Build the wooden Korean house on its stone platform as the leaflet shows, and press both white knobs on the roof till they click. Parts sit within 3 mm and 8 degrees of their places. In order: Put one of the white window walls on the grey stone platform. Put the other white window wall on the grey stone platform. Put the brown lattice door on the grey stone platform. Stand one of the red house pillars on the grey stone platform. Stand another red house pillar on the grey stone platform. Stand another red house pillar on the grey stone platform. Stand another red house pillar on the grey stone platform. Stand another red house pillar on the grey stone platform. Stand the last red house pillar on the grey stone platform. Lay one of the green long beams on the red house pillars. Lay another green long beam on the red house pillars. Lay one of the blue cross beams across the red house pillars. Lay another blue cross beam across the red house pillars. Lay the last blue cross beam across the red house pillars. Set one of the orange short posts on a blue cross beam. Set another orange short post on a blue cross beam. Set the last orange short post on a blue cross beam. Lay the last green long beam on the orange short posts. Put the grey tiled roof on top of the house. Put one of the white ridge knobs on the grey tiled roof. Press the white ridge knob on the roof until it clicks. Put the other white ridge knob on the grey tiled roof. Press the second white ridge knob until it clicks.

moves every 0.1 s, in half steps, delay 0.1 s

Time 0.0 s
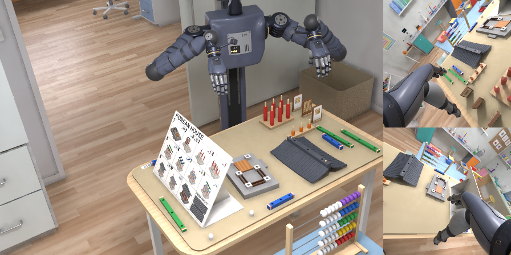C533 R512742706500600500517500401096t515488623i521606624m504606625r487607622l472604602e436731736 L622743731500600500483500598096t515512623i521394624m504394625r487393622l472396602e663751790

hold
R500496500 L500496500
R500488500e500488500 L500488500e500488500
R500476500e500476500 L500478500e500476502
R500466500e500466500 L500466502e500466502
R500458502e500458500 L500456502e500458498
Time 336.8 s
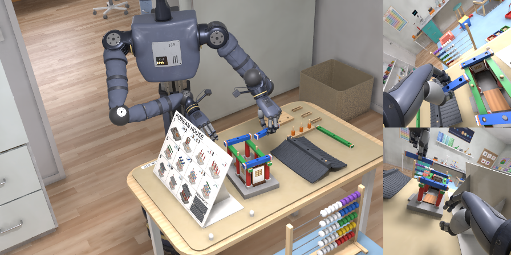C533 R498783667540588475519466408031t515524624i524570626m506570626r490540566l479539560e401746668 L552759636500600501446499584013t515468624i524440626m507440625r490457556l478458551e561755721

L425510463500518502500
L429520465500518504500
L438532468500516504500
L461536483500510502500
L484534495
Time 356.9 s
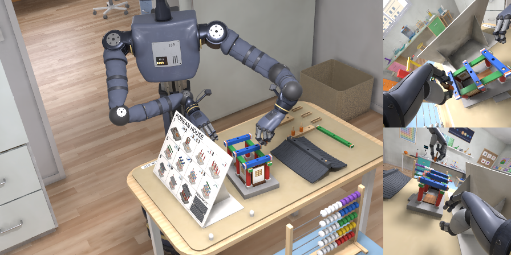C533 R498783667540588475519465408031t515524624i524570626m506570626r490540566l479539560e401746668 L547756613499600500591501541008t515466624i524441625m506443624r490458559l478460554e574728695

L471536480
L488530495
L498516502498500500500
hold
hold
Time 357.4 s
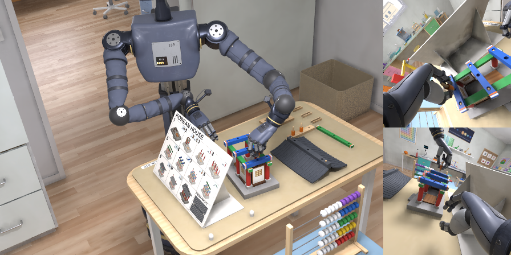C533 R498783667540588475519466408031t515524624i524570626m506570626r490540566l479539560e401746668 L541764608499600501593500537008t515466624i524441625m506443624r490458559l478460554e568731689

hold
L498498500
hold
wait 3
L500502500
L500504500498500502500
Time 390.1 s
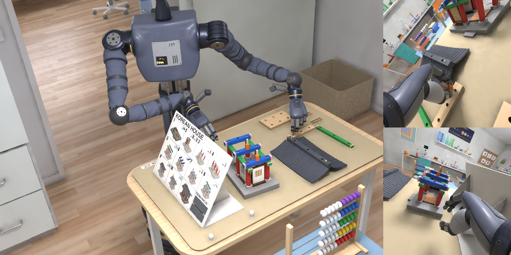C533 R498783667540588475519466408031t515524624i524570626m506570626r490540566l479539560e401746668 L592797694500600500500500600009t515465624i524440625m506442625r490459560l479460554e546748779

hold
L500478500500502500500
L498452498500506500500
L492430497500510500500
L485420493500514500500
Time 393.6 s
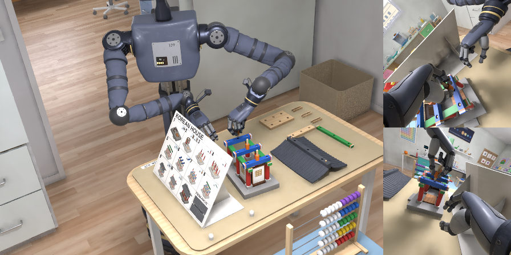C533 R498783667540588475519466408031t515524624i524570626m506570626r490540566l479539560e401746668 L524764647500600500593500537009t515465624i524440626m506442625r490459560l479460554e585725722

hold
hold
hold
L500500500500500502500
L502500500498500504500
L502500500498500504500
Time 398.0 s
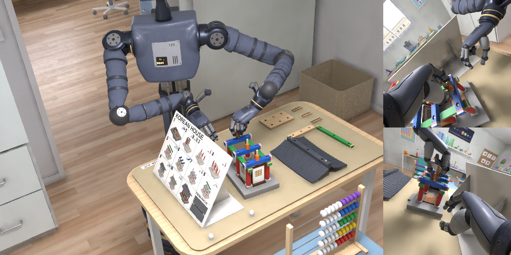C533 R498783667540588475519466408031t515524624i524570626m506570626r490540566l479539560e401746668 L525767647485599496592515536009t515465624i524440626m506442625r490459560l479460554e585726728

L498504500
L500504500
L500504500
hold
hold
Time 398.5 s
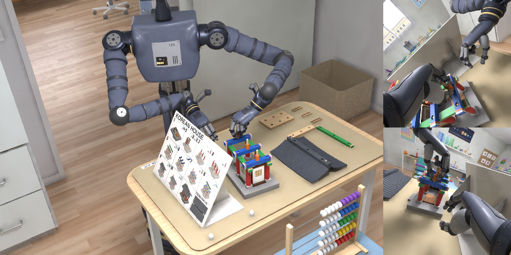C533 R498783667540588475519466408031t515524624i524570626m506570626r490540566l479539560e401746668 L525768647485599496592516536009t515465624i524440626m506442625r490459560l479460554e585726728

L498500500
hold
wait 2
L500504500
L500508500
L500508500
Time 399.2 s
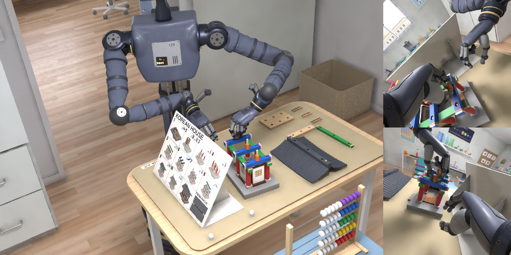C533 R498783667540588475519466408031t515524624i524570626m506570626r490540566l479539560e401746668 L525769647485599496592516536009t515465624i524440626m506442625r490459560l479460554e584727728

hold
hold
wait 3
Lt500496499m500502499
hold
Lt500497499i500503499
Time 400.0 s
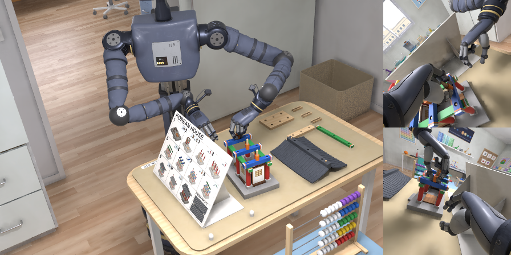C533 R498783667540588475519466408031t515524624i524570626m506570626r490540566l479539560e401746668 L525769647485599496592515536008t515465624i524440626m506442625r490459560l479460554e584727728

Lt500499500i500501500m500501500
Lt500501500i500499500m500499500
Lt500502500i500498500m500497500
Lt500504500i500497500m500496500
Lt500505500i500496500m500495500
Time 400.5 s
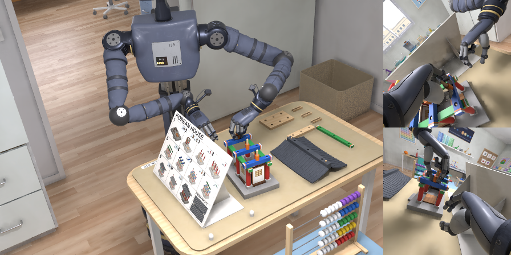C533 R498783667540588475519466408031t515524624i524570626m506570626r490540566l479539560e401746668 L525769647485599496592515536012t515466623i524438626m506439625r490459560l479460554e584727728

Lt500510501i500493500m500492500r500500502l500500502
Lt500511501m500494500l500502503
Lt500512501
Lt500511501r500500502l501501503
Lt500510501
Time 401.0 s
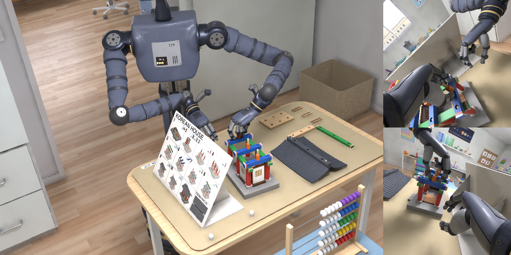C533 R498783667540588475519465408031t515524624i524570626m506570626r490540566l479539560e401746668 L525769647485599496592515536026t515473623i524431626m506432625r490459562l478461557e584727728

Lt500509501r500500502
Lr500500502l500500502
hold
Lt500506502r500500502
Lr500501501
L500498502
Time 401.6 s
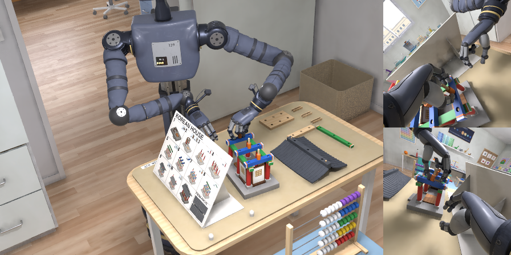C533 R498783667540588475519465408031t515524624i524570626m506570626r490540566l479539560e401746668 L525769647485599496592515536030t515477624i524431626m506432625r490459565l479461560e584727728

L500488502t499505501r500501501
L500474500
L500462498t500496500
L500458500t500494499
L500460500t500494499
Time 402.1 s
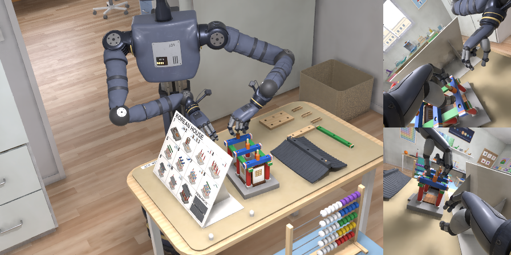C533 R498783667540588475519466408031t515524624i524570626m506570626r490540566l479539560e401746668 L525764647485599496592516536034t515481625i524431626m506432625r490460566l479461560e585725727

L500470500
L500480500
L500490500
hold
hold
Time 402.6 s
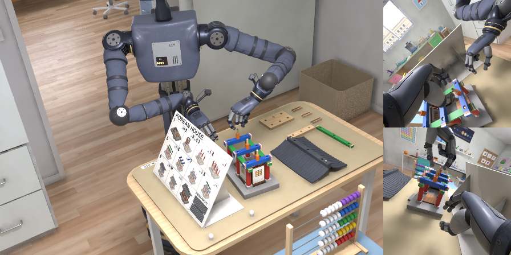C533 R498783667540588475519466408031t515524624i524570626m506570626r490540566l479539560e401746668 L525757647485599496592515536029t515475624i524431626m506432625r490460566l479461560e587722726

hold
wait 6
L517496509502490498500t500503500i500497500m500497500
L533494518502482496500
L546490527504474494500t500502500e508474556
L554488530506470494500e494510565
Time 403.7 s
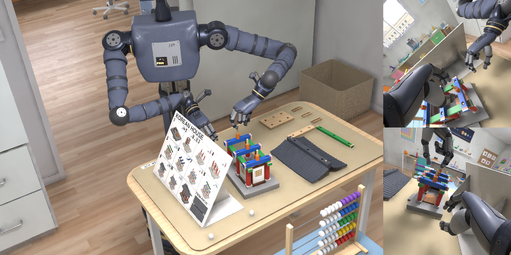C533 R498783667540588475519466408031t515524624i524570626m506570626r490540566l479539560e401746668 L530756649487599496589513544033t515478624i524429626m506429625r490460566l479461560e589716734

L560490532506468494500
L562492532505466492500
L562492530505464492500
L560494528505464492500
L556496524505466492500
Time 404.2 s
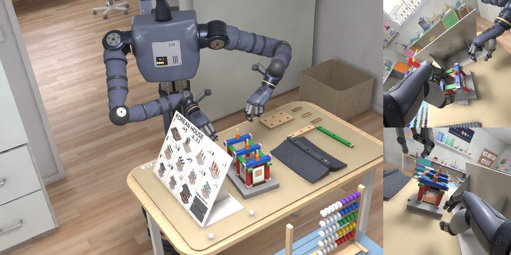C533 R498783667540588475519466408031t515524624i524570626m506570626r490540566l479539560e401746668 L546753658494600497571506570034t515478624i524428626m506429625r490460566l479461560e583725750

L554496520507466491500
L551498517506466494500
L551502513502464498500
L549506513500464498500
L547508513500464498500
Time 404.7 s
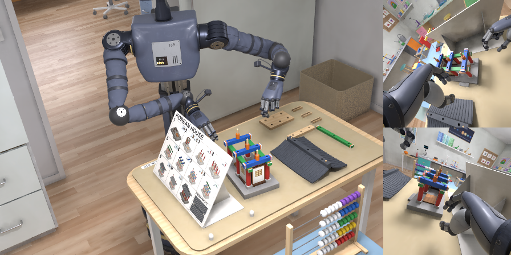C533 R498783667540588475519466408031t515524624i524570626m506570626r490540566l479539560e401746668 L561753663499600500544501590034t515478624i524428626m506429625r490460566l479461560e578729759

L547508511502466500500
L547508509502466500500
L547510509500464498500e485506521
L545512509500464498500
L543514511500464500500
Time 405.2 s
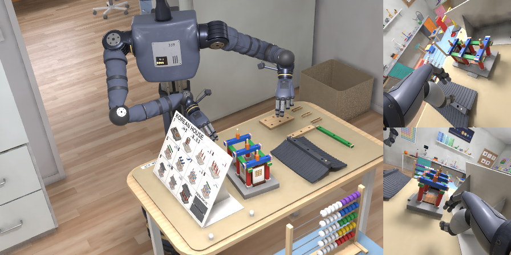C533 R498783667540588475519466408031t515524624i524570626m506570626r490540566l479539560e401746668 L572755665499600500516500599034t515478624i524428626m506429625r490460566l479461560e574732764

L541514509500464500500
L541514507500466498500
L541516507500466498500
L541516507500464500500
L539516507500464500500
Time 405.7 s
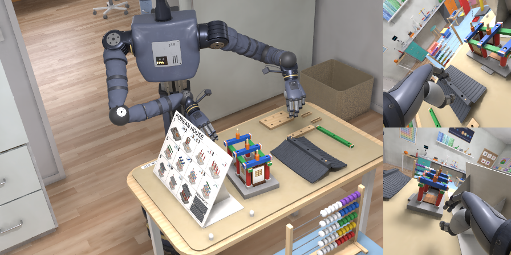C533 R498783667540588475519466408031t515524624i524570626m506570626r490540566l479539560e401746668 L584759668500600500483500599034t515478624i524428626m506429625r490460566l479461560e570735767

L539516507500464500500
L539518509500464500500
L539516509502466498500
L539516509502466498500
L537516512500464500500
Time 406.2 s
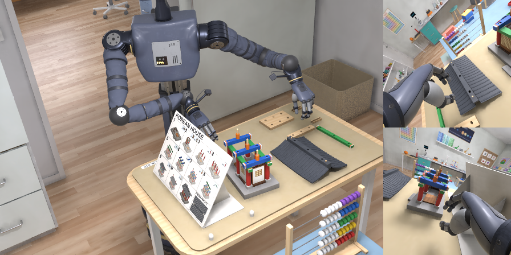C533 R498783667540588475519466408031t515524624i524570626m506570626r490540566l479539560e401746668 L595764670499600500451500587034t515478624i524428626m506429625r490460566l479461560e568739766

L539518511500464500500
L541516511500464498500
L543516511500464498500
L543516513500466500500e501506488
L545516515502466500500e503504488
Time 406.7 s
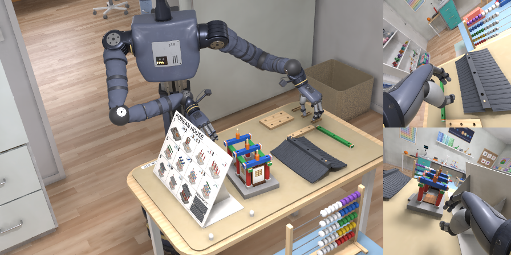C533 R498783667540588475519466408031t515524624i524570626m506570626r490540566l479539560e401746668 L606768673500600500425500566034t515478624i524428626m506429625r490460566l479461560e566742764

L547516517502464498500e503506486
L549516519500464498500
L550518521500464500500
L548518523500464500500
L546518523500466500500
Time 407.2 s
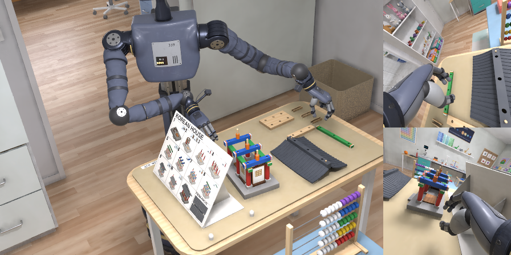C533 R498783667540588475519466408031t515524624i524570626m506570626r490540566l479539560e401746668 L619773678499600500407499538034t515478624i524428626m506429625r490460566l479461560e566744760

L546518523502466500500
L544518521502464498500
L541518519500464498500
L535522518500464498500
L531524518500464500500
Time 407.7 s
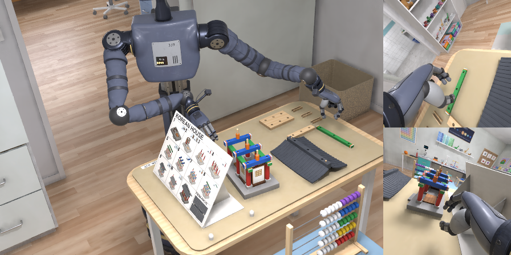C533 R498783667540588475519466408031t515524624i524570626m506570626r490540566l479539560e401746668 L631778684499600500400499505034t515478624i524428626m506429625r490460566l479461560e567747754

L527524516502464500500e506502476
L521524513502466500500
L515526507500466498500
L508530503500464498500
L502538500500464500500
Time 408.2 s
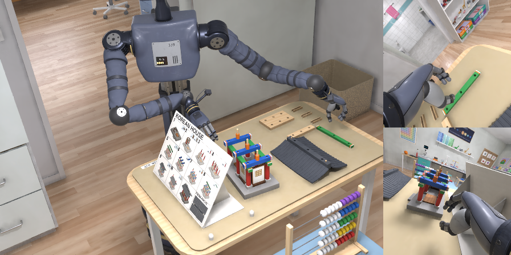C533 R498783667540588475519466408031t515524624i524570626m506570626r490540566l479539560e401746668 L638785687500600500404500473034t515478624i524428626m506429625r490460566l479461560e567748747

L500546498500466500500
L500540500502474500500
L498526500502482500500
L498512500500490500500
hold
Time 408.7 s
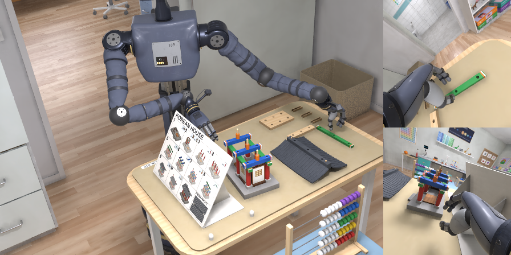C533 R498783667540588475519466408031t515524624i524570626m506570626r490540566l479539560e401746668 L638795687500600501415500448034t515478624i524428626m506429625r490460566l479461560e566751738

L500500502
hold
hold
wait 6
L500514502
L500530504
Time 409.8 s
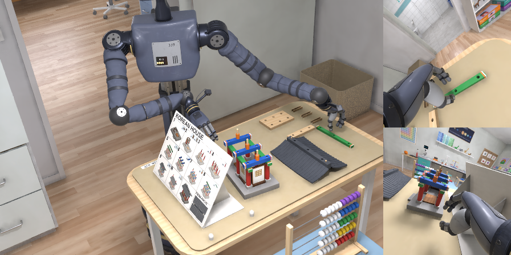C533 R498783667540588475519466408031t515524624i524570626m506570626r490540566l479539560e401746668 L638795688499600500416500446034t515478624i524428626m506429625r490460566l479461560e566752737

L498536504
L498534502
L500532502
L500528502
L500524500e500498498
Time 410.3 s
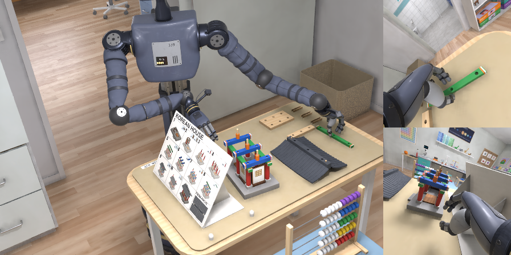C533 R498783667540588475519466408031t515524624i524570626m506570626r490540566l479539560e401746668 L638804689499600500416500446034t515478624i524428626m506429625r490460566l479461560e564753736

L500518500
L500508500
hold
hold
Lt500495500i500505500m500504500
Lt500487500i500513500m500512500
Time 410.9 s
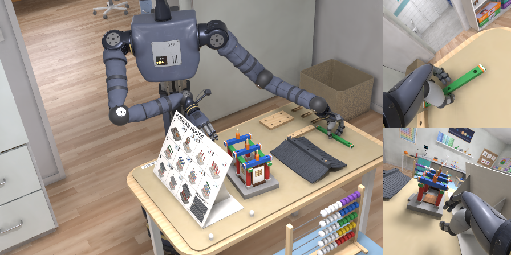C533 R498783667540588475519465408031t515524624i524570626m506570626r490540566l479539560e401746668 L638807688500600500416500446034t515478624i524429626m506429625r490460566l479461560e564753736

Lm500512500
Lt500496500i499505500m500503500
Lt501494498i499503498m500502498r500500499l500500499
Lt502489496i499505498m500505497r500500497l501500497
Lt502486495i499507497m499507497
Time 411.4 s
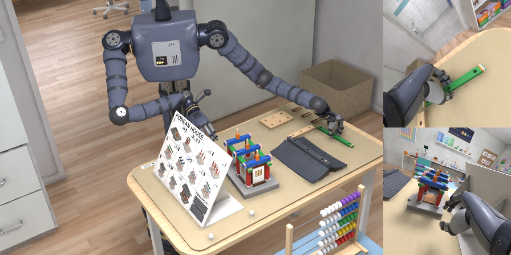C533 R498783667540588475519466408031t515524624i524570626m506570626r490540566l479539560e401746668 L638807688500600500415500447015t514468624i524438625m506438625r490460566l479461559e564753736

Lr500500497
Lr500500497l501500497
Lm500505498
L498500502r500500497
L498494502r500500497l500500498
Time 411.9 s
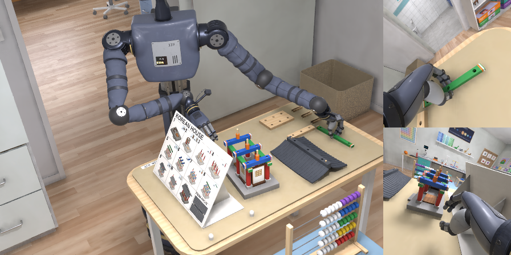C533 R498783667540588475519466408031t515524624i524570626m506570626r490540566l479539560e401746668 L638807688500600500415500447013t515467623i524439625m506439624r491460561l480461555e564753736

L500488502
L502482500
L500480498r499499498l500499499
L498480498
L500484500
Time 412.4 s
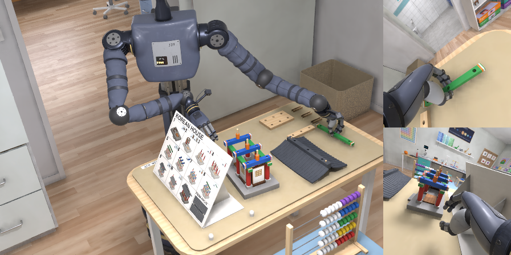C533 R498783667540588475519466408031t515524624i524570626m506570626r490540566l479539560e401746668 L638804688499600500416500447013t515467623i524439625m506439624r491460558l479461553e564753737

L500490500r500499499l500499499
hold
hold
L500498500t501488497i499506499r500499499l500499499
hold
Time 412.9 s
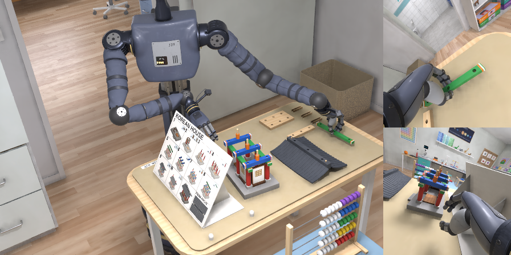C533 R498783667540588475519466408031t515524624i524570626m506570626r490540566l479539560e401746668 L638802688499600500416500447013t515467623i524439625m506439624r490459557l479459552e564753737

hold
Lt500488496r499498499
hold
hold
hold
